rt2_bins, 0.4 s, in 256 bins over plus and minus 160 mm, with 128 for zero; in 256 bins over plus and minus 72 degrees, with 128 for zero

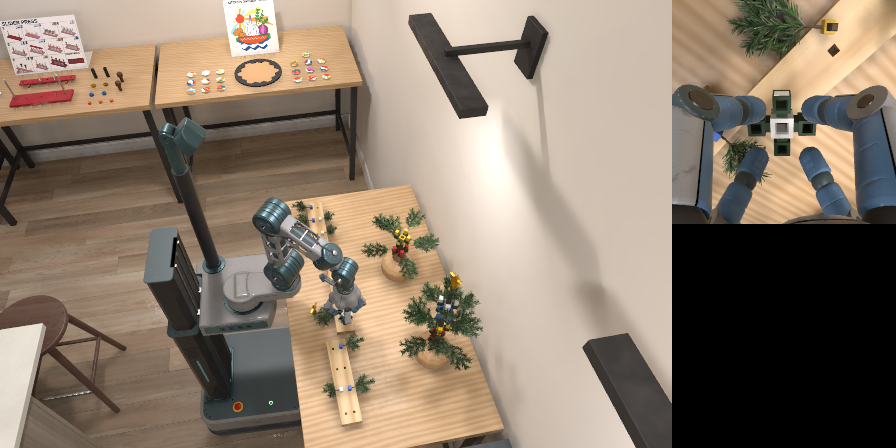R 428 -129 117, 1 2 -100, 100 2 1, 48, tips 0 -33 157, 33 0 158, 0 33 157, -34 0 158. Base. Camera 303 -984 1665, 7 63 -77, 99 -12 -1

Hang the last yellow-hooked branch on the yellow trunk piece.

0 128 129 144 128 128 128 178 128 128 128 128 128 128 128 128 128 128 128 128 128 128 128
